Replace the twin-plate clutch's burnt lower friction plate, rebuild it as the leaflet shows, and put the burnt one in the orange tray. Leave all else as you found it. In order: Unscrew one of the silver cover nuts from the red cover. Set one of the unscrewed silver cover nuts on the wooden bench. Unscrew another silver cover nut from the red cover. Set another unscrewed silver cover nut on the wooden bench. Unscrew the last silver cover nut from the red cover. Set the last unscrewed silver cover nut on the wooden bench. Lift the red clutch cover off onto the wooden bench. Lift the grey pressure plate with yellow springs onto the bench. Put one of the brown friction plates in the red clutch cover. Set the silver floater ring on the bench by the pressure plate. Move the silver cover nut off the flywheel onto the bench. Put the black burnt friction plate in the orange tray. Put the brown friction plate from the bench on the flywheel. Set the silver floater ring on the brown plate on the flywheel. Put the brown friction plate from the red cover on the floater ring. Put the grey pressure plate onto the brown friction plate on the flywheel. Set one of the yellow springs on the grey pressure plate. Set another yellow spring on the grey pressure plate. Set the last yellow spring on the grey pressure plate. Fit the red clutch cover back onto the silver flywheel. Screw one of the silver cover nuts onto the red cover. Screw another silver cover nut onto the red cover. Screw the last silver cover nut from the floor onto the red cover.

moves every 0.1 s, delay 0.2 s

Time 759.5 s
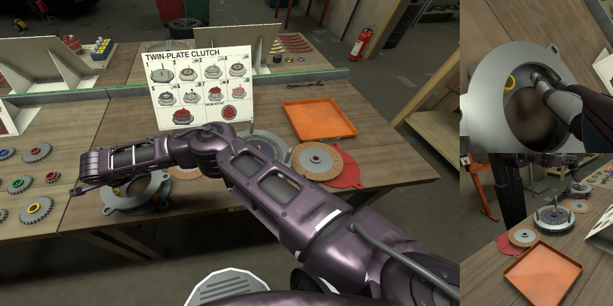C551 R424631317519595474471531591028t553583564i522620581m504628587r487620584l467603571e490567307 E487552

Rt488475512i492437524m500421502r503432510l506459516
Rt478465506i496434511m502423468r505420477l512435496
Rt474466496m502455460r504445459l512442473
Rm501488475r502481464l514473464
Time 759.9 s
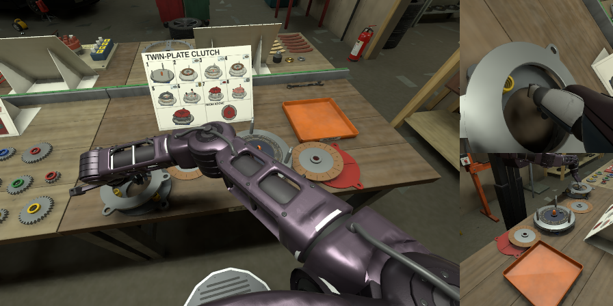C551 R424631317519595474471530591000t539562574i513562608m504549591r490553593l468559586e490567307 E487552

Rm500498493l506495481
Rt494495498i500497499m500500496r500500494l501499494
R501499500t497499499l500500497
R504499504t498499499r500500499
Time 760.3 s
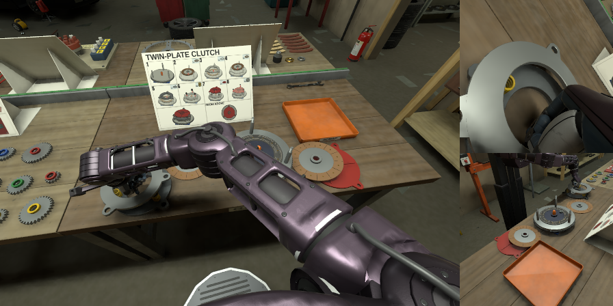C551 R425631317519595474471531591000t520538569i514542605m505536565r491534557l482532553e490567307 E487552

R507498507
R508498509
R508498508
R508498507i500501500
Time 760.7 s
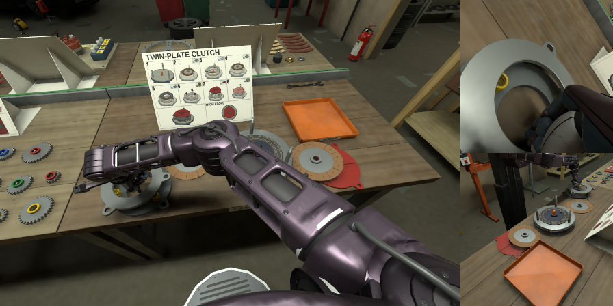C551 R427631320519595474471530591000t518537568i515539604m505537563r491534556l481533550e492567309 E487552

R508497507
R509497508
R508497507
R507498503
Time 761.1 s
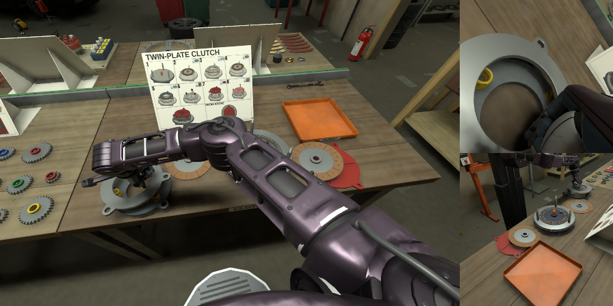C551 R430630323519595474471530591000t518537568i515538604m505537563r491534556l481533550e496566311 E487552

R506499500
R505500498
R504500499
R505500499
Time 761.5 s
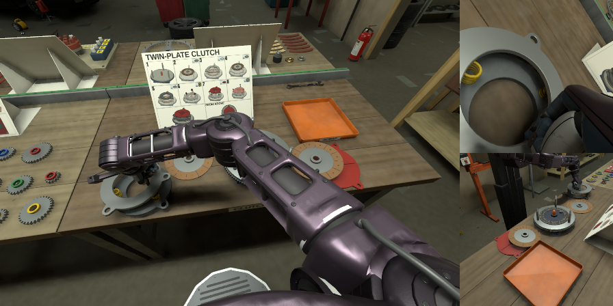C551 R433629324518595474471530591000t518537568i515539604m505537563r491534556l481533550e498566313 E487552

R506500499
R507500499
R507500498
R506499498i499502501
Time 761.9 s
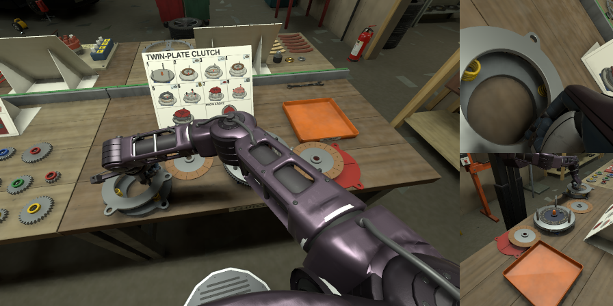C551 R434629324518595474471530591000t518537568i515539604m505537563r491534556l481533550e500566313 E487552

R506499499
R506500499i499502501
R506500499
hold
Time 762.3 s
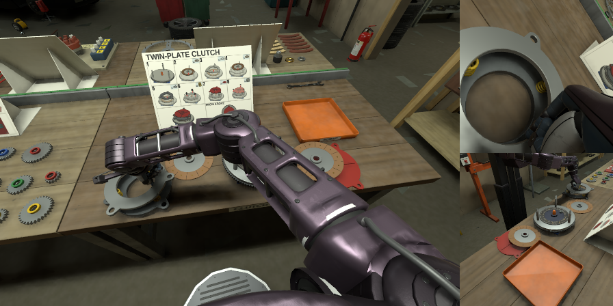C551 R436629324518595474471530591000t518537568i514541605m505537563r491534556l481533550e502566314 E487552

hold
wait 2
Ri500499500
hold
R498499500
